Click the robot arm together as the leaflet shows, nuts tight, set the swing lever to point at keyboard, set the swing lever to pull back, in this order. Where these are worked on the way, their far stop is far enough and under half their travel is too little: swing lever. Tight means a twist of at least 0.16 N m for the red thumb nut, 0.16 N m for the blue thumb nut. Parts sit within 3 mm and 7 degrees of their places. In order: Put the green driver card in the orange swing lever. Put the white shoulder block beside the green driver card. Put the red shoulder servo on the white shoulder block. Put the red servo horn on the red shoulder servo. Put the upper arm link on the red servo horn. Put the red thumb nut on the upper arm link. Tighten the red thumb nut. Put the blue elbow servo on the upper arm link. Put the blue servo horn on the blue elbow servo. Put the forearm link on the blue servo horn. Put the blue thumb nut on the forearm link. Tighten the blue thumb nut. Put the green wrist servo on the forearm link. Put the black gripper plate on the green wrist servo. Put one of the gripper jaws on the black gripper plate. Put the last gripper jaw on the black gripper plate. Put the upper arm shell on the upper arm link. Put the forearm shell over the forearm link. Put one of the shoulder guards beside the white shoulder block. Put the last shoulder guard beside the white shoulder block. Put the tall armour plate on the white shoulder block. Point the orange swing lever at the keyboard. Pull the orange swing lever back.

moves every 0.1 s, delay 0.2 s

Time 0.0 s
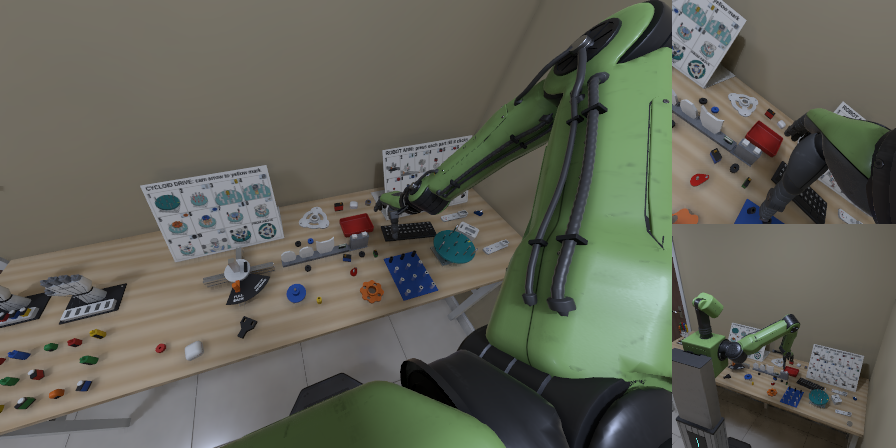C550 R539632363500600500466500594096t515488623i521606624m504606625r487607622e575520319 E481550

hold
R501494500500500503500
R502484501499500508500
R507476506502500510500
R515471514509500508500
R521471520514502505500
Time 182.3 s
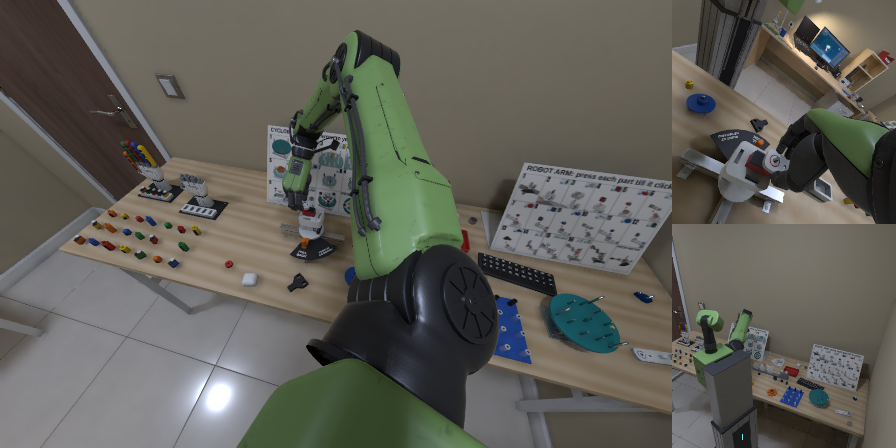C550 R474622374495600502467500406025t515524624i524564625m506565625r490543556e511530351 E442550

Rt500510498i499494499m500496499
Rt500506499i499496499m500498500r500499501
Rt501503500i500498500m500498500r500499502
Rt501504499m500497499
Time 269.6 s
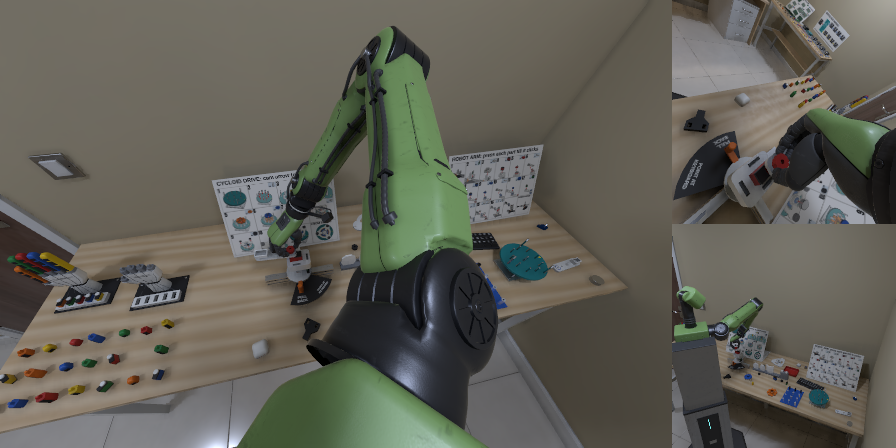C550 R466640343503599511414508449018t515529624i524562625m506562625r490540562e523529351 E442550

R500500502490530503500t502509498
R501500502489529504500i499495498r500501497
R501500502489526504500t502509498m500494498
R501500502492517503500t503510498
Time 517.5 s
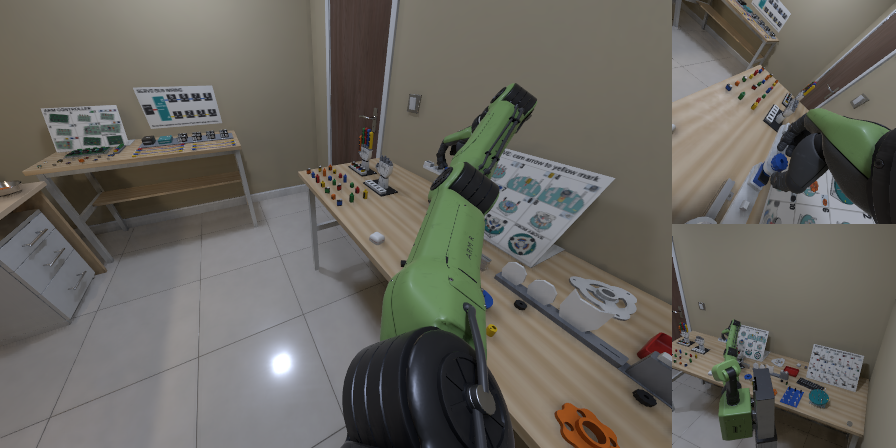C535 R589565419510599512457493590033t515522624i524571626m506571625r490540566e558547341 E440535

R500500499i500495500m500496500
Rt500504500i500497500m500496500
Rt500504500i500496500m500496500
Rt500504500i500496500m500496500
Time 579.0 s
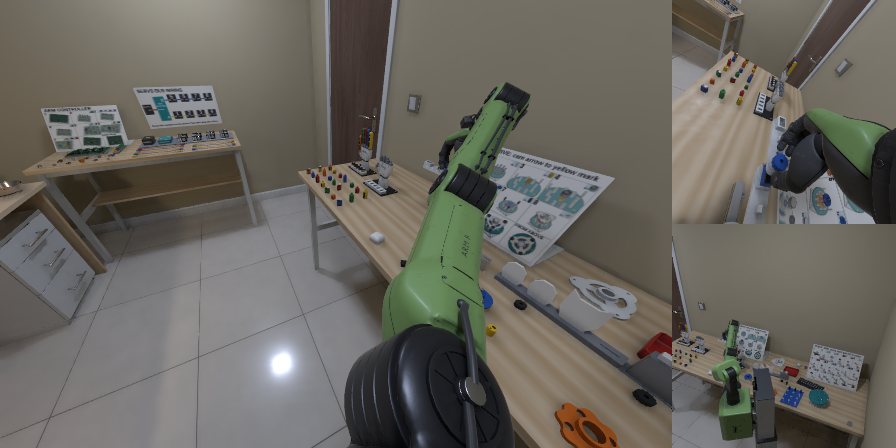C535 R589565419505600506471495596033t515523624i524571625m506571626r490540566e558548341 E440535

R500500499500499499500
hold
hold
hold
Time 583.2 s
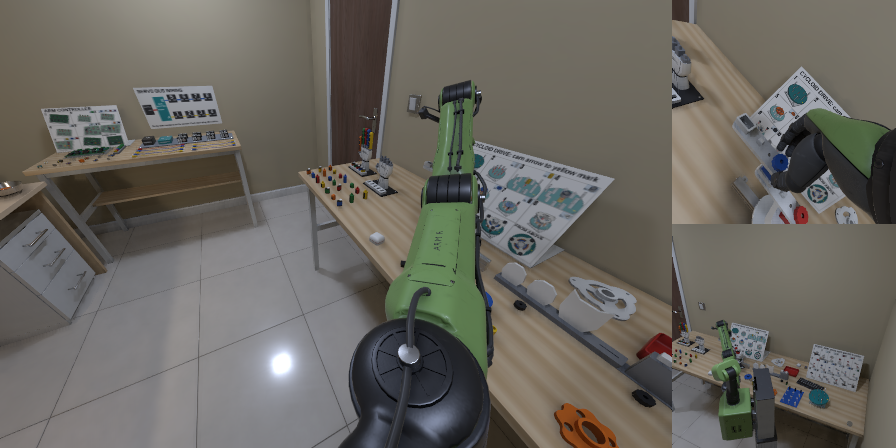C535 R589566419499600493572506569034t515522625i524571626m506571625r490541564e555551343 E440535

R501500498505457505500
R500501499507457501500
R499502498508460497500
R498501499506474497500
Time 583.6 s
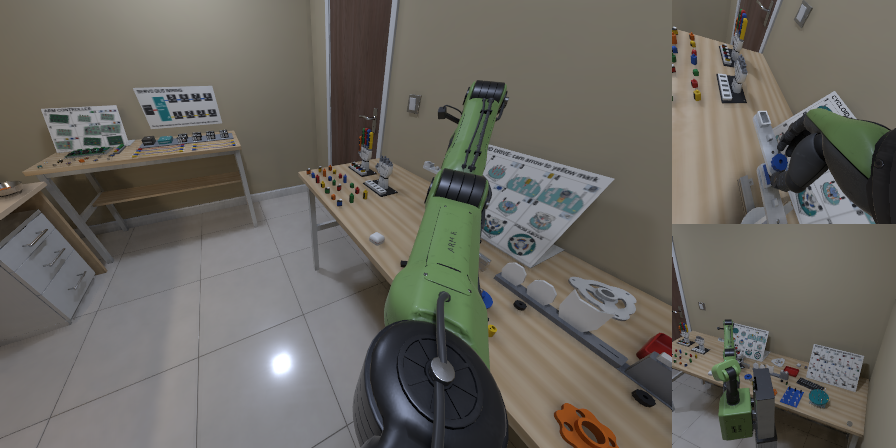C535 R589566419495600494521506598034t515522625i524571626m506571625r490540566e557549342 E440535

R499500499
hold
hold
R500500499
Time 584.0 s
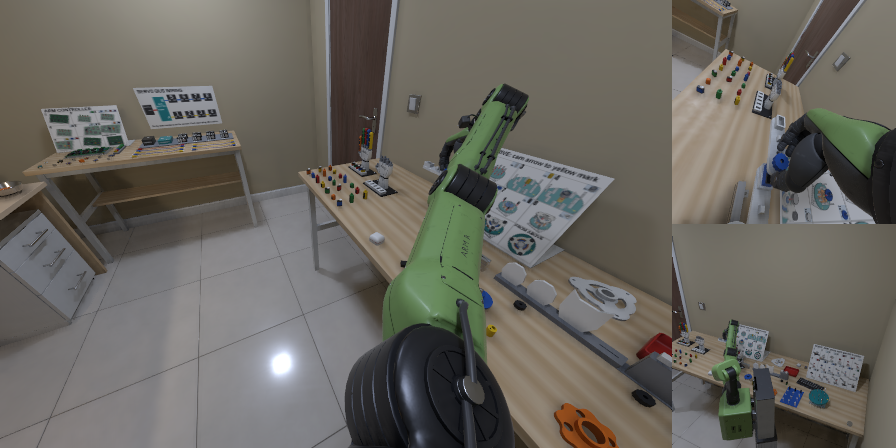C535 R589566419499600500491499600034t515522625i524571626m506571625r490540566e557548341 E440535

Rt500505500i500494500m500496500
Rt500506500m500495500
Rt500506500i500493500m500495500
Rt500505500i500493500m500495500
Rt500505500i500493500m500495500
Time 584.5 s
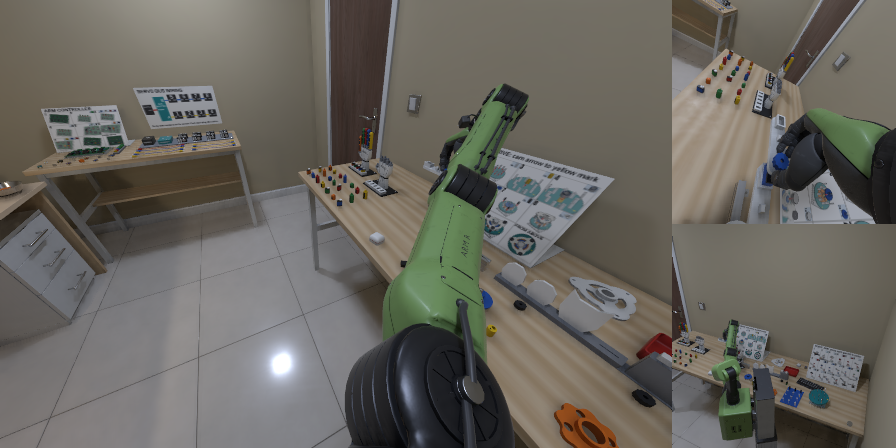C535 R589566419499600500491500600024t515527625i524566626m506567625r490540566e557548341 E440535

Rt500500499i500499499m500495500
Rt501507498i499493498m500497499
Rt502522493i498487496m500491496r500500498
Rt503529490i497483495m500488494r500500497
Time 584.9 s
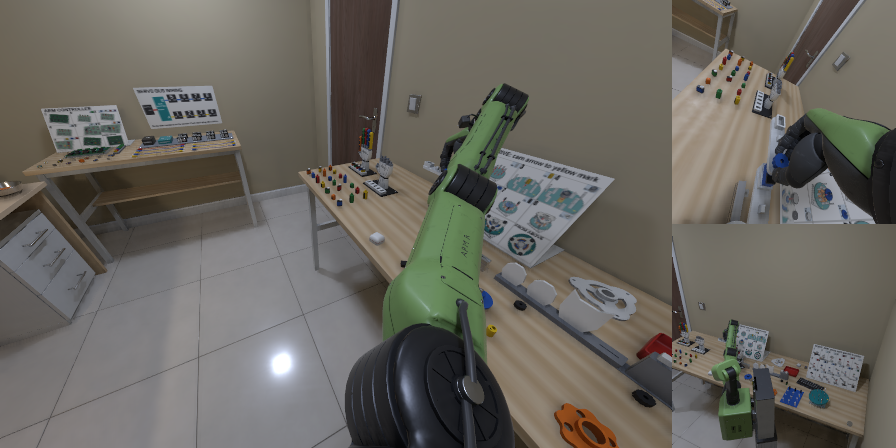C535 R589566419499600500491500600018t515529624i524562626m506562626r490540566e557548341 E440535

R500500499i497484494r500500497
Rm499488494r500500497
Ri497484494r500500497
Rt504527489r500500497
hold
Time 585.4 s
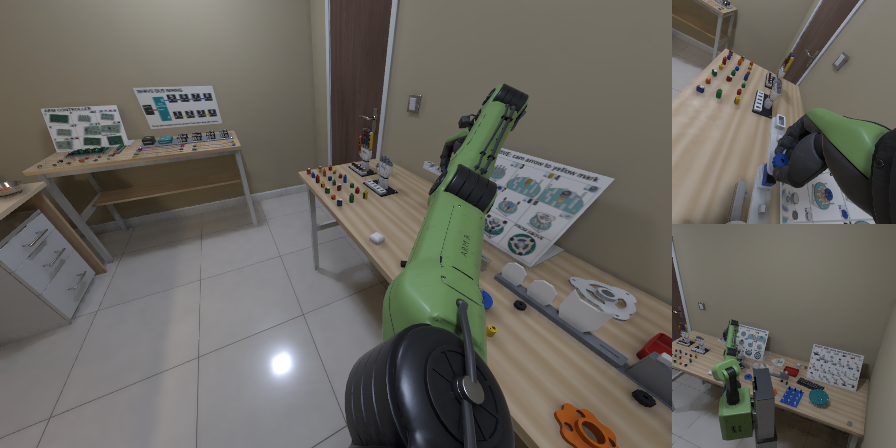C535 R589566419499600500491500600015t514531624i525561626m506561625r490540562e558548341 E440535

Rr500501497
hold
hold
Ri496484494r500501499
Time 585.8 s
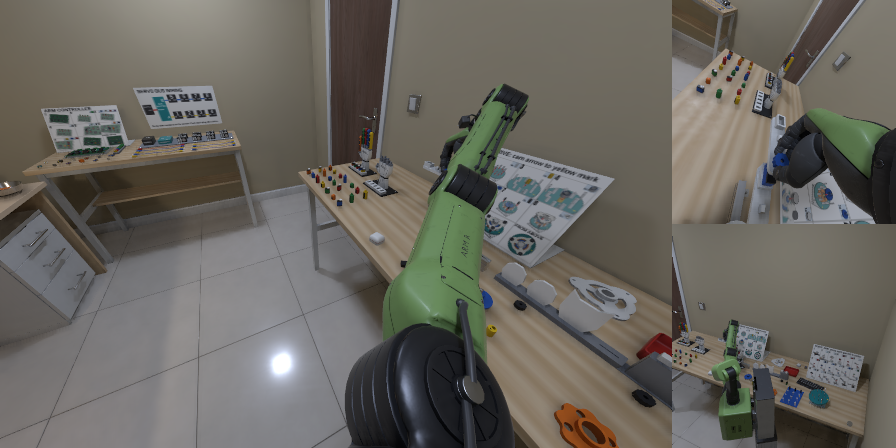C535 R589566419499600500491500600015t515531624i525561626m506561625r490541557e558548341 E440535

R500500499500501500500
R500500499499505501500
R500500500498509501500r499501499
R500500500497512502500
R500500500497513502500t506530487i496482493m500486493
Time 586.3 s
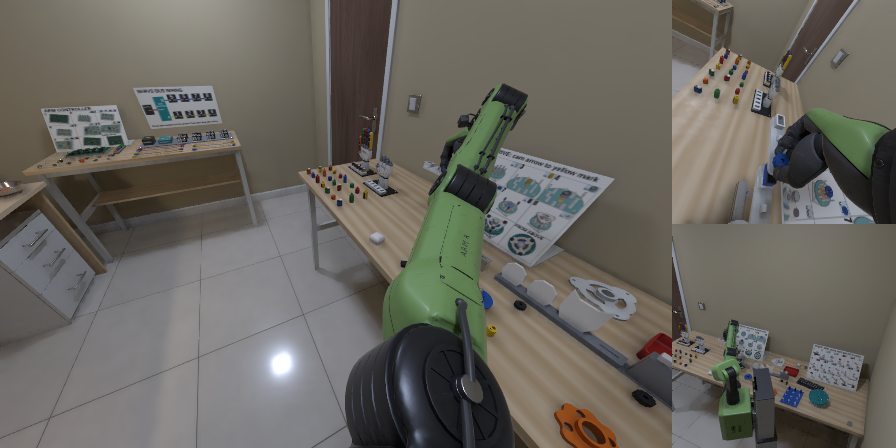C535 R589566419498600498498501600015t514531624i525561626m506562625r490542556e557548341 E440535

R501500500497513501500t507534485i496481492m500484492
R501499500498513500500t509537483i495479491m499482492
R500499499498513500500
R500500499498512500500t510537482
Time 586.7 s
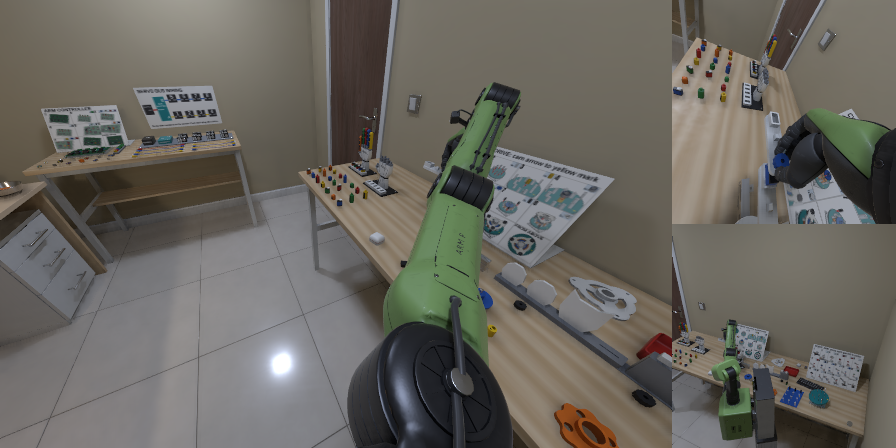C535 R589566419495600495516506599015t512531624i524560626m507562625r489543556e557549342 E440535

R501500499498508500500
hold
hold
Rt512538482
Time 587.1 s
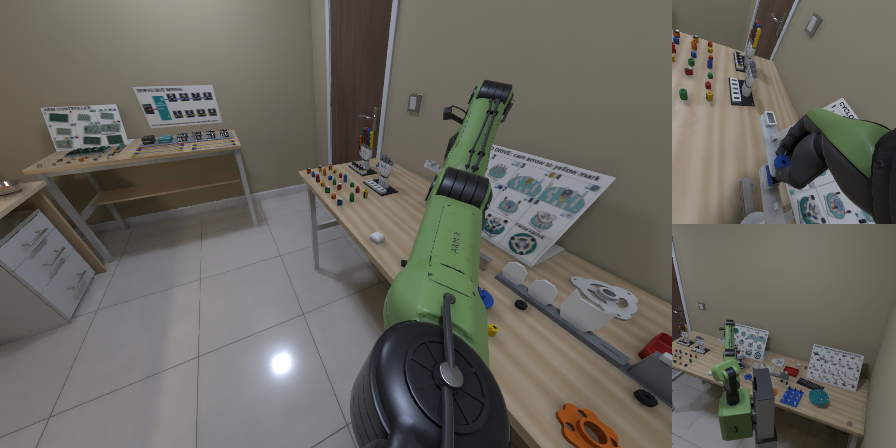C535 R589566419495600494527508596016t510531624i522561626m505562625r489543556e556549342 E440535

hold
hold
R502500498499505499500
R503500498498510498500
R503500498498512498500t513538482
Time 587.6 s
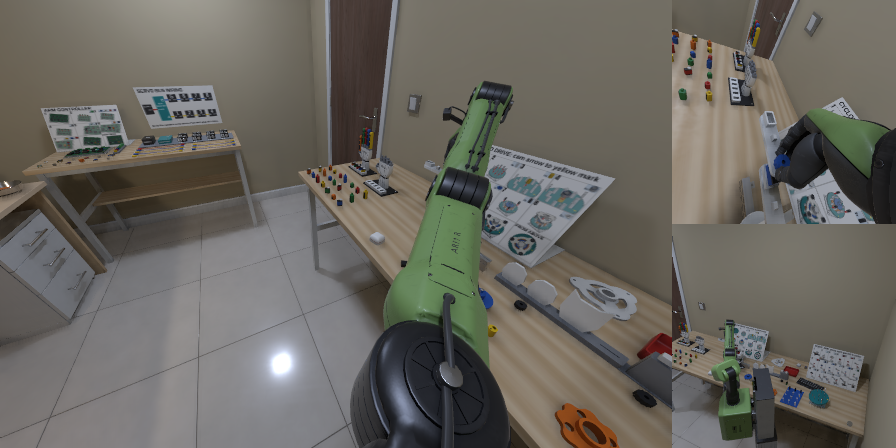C535 R589566419495600494527508596016t511531624i522561626m505562625r489543556e556549342 E440535

R503500498498512498500
R501499498499512498500
R500499499499512498500m500487493
R500500499499508498500
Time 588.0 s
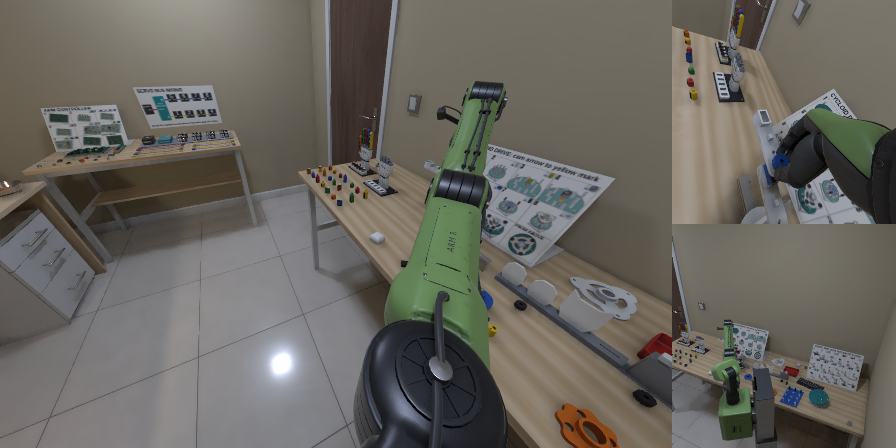C535 R590566419496600492542509590015t512531624i521561626m505559624r489543556e556550342 E440535

hold
hold
R501499498
Rt514539481
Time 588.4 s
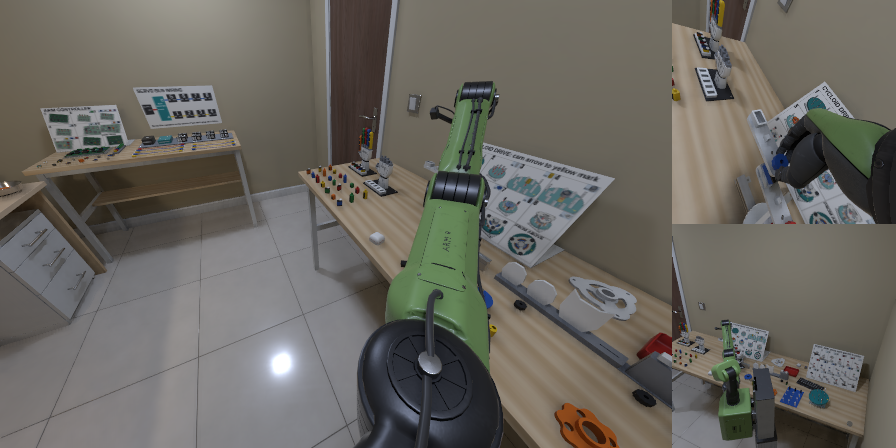C535 R590566419498600491550509586015t511531624i521561626m506559624r489543556e555550342 E440535

hold
R500500498500500500500
R500499498500497501500
R500499498501493501500
R500500498501491502500
R499499499501491502500
R500499499500494501500
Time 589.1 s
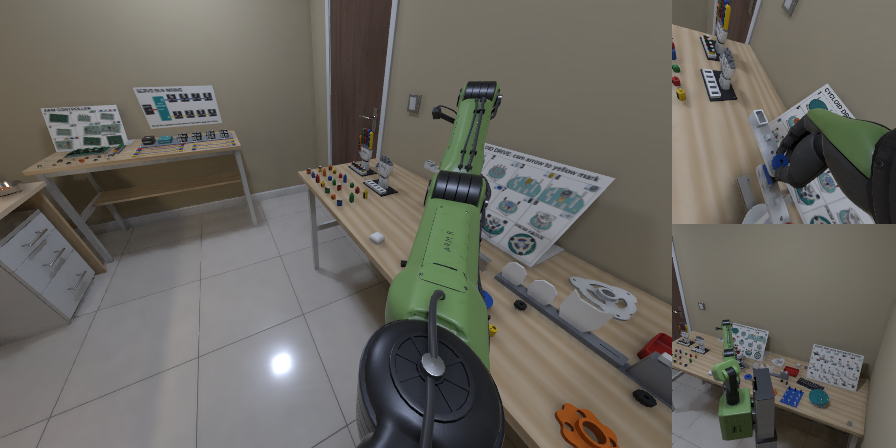C535 R590565419497600492544508590015t512530624i521561626m506559624r489543556e556550342 E440535

Rt510530488i499482494m499490496
Rt503511497i500494498m500497499
Rt499499500i500501500m500501500
Rt499498500i499502500m501502500
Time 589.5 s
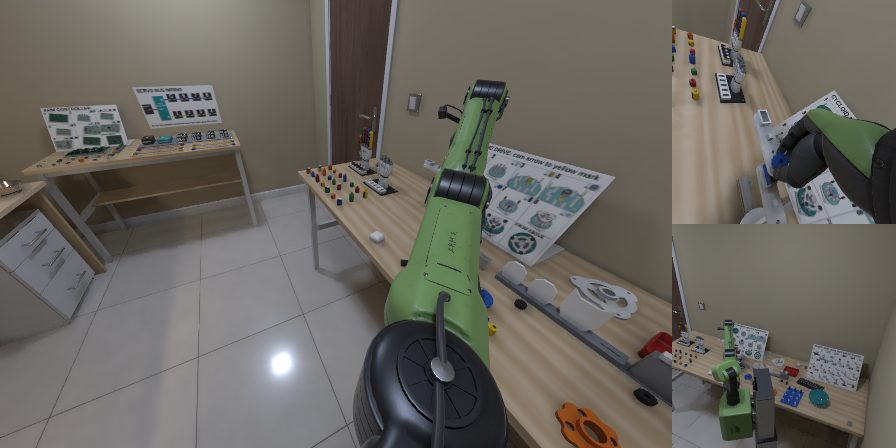C535 R590565419496600493537508593015t514530625i522562626m505559624r489543556e556549342 E440535

Rt500497500i499503500m500503500
Rt500497500i499504500m500504500
Rt501493499i501508499m500510500r500498504
Rt501495499i502505499m500507500r501497506
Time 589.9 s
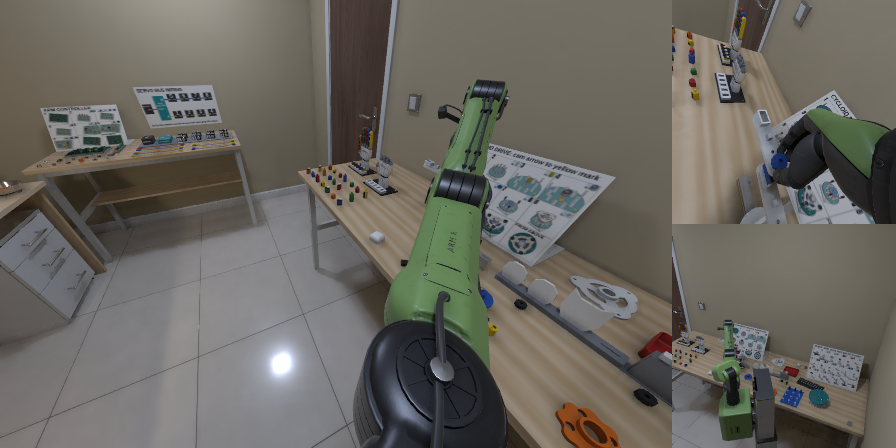C535 R590565419496600493537508592022t513527625i521566626m506562625r489543556e556550342 E440535

Rt501497500r501498507
Rm500501501r500500506
Rt501501500i501500500
Rt501501500r500500502
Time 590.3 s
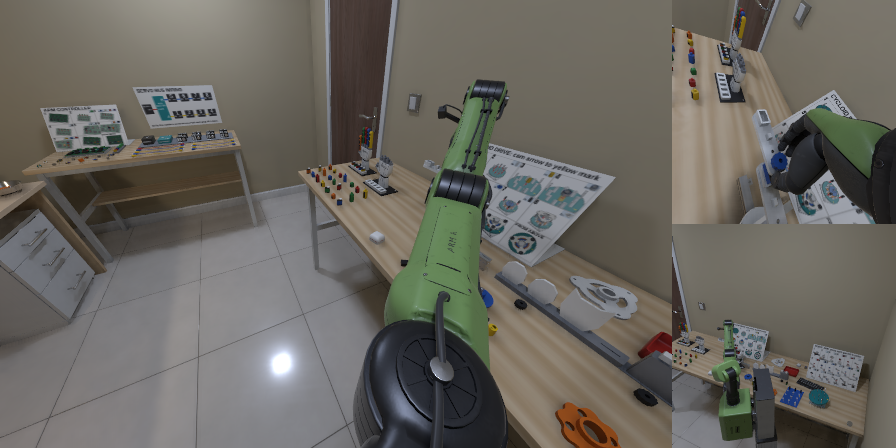C535 R590565419496600493537508592034t514522624i523571625m506570625r490540563e556550342 E440535

hold
hold
R499498501499510499500
R498498501498520497500
R498499501499525496500
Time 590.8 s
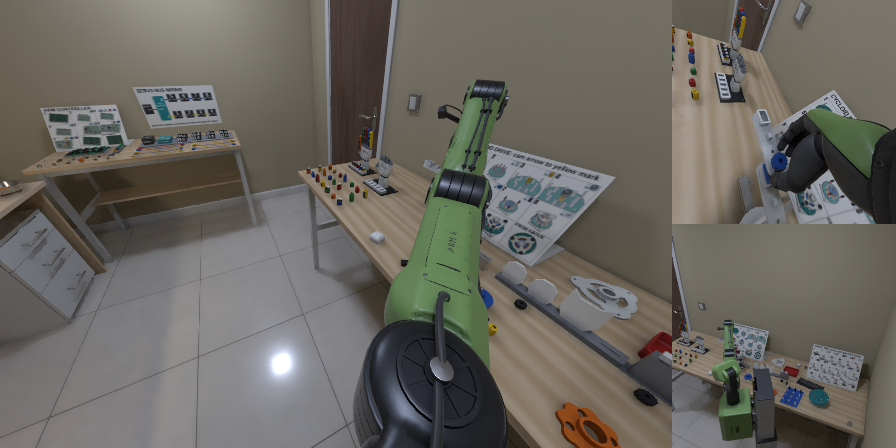C535 R590565419496600493538508592033t515523624i524571625m506570626r490540566e556549342 E440535

R499501500500523496500
R500501499500515497500
R500500499500506499500
hold
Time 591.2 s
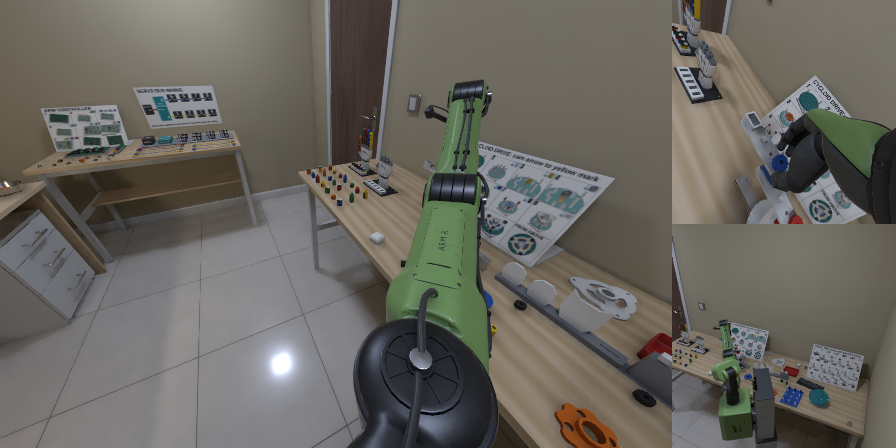C535 R589566419499600492566507574033t515523624i524571625m506570626r490540566e555551343 E440535

hold
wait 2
R499500499
R499501499t500504500i500496500m501495500
Rt500505500i500495500
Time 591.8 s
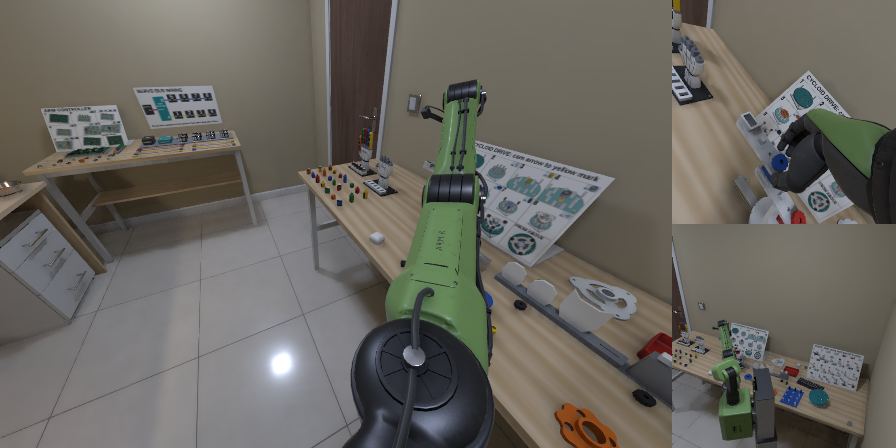C535 R589566419499600492568507573033t515523624i524571625m506570626r490540566e555551343 E440535

Ri500495500m500494500
R500500499500500500500t500504500i500495500m500494500
Rt500504500i500495500m500494500
Rt500504500i500495500m500497500
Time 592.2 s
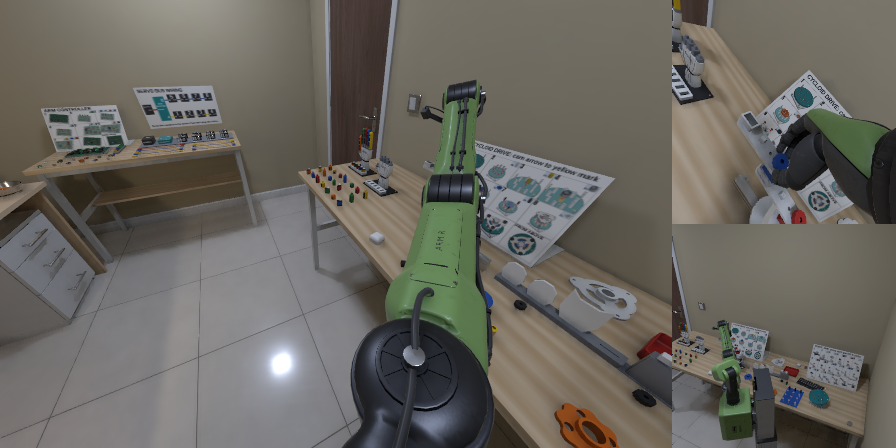C535 R589566419499600492568507573022t515528624i524565625m506564626r490540566e555551343 E440535

Rt500501500i500499500m500498499
Rt501515495i499493497m499492496r500500499
Rt503529489i498486495m499485493r500500497
Rt505538482i497481492m499481490
Rt505536483r500500497
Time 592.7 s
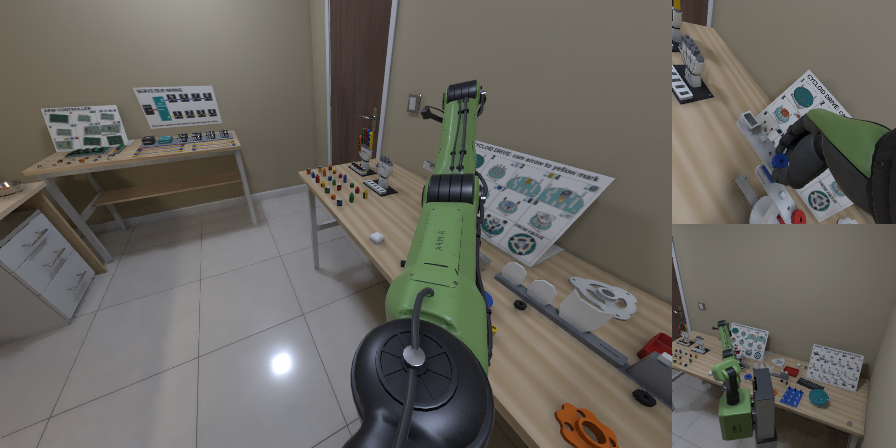C535 R589566419499600491568507573016t515530624i524562625m506561625r490540564e555551343 E440535

Rt505537483m498481491r500500497
Ri496482493
Rr500500497
hold
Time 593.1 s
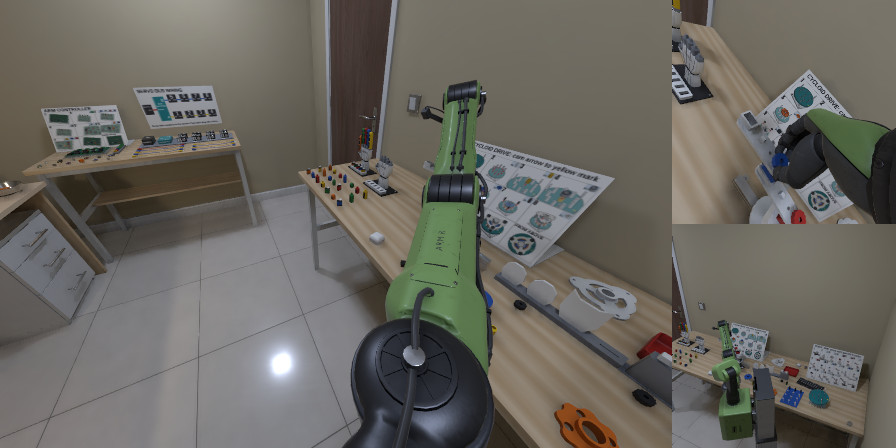C535 R589566419499600492568507573013t515531624i525562625m503558624r490540561e555551343 E440535

Rt505536482i496480492m503486492r500501497
hold
hold
Rr500501499
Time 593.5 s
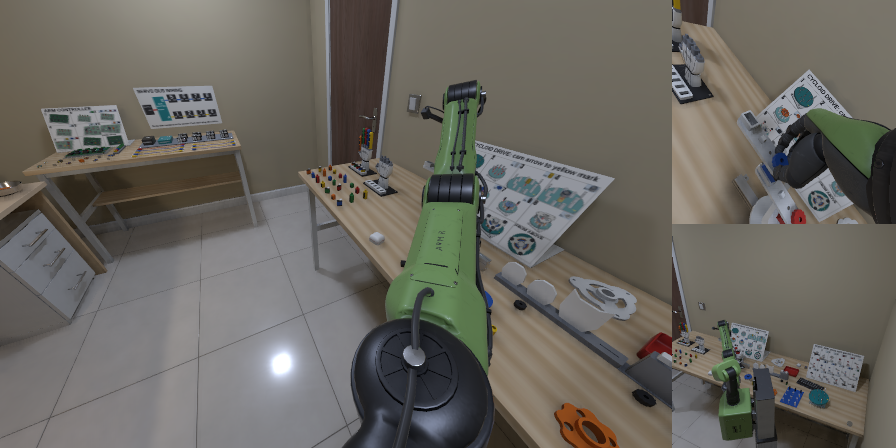C535 R589566419499600492568507573013t515532624i526562625m505558624r490541557e555551343 E440535

R498500500501505499500
R498500500501510498500
R498500500502513498500m500485492r500501499
R499500500502513499500
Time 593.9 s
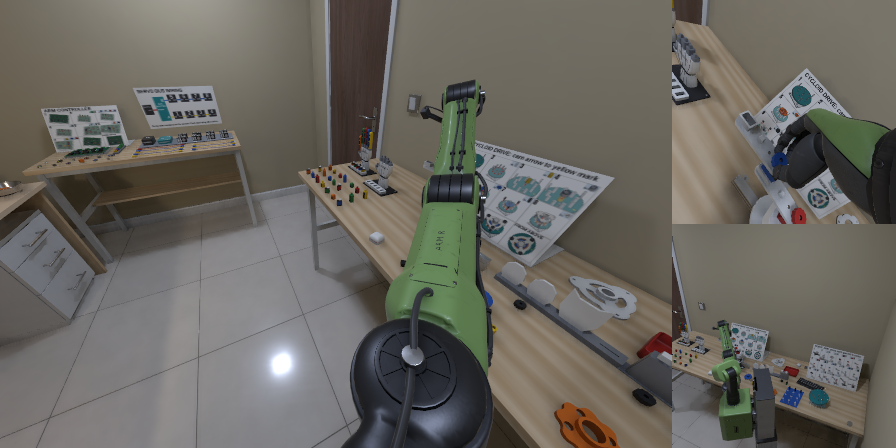C535 R589565419499600493573505568013t515532624i526562625m505558625r490542556e554551343 E440535

R499500500503513500500
R499500500503513500500
R499500500503513500500
R499500500503512500500t509535483i494480491
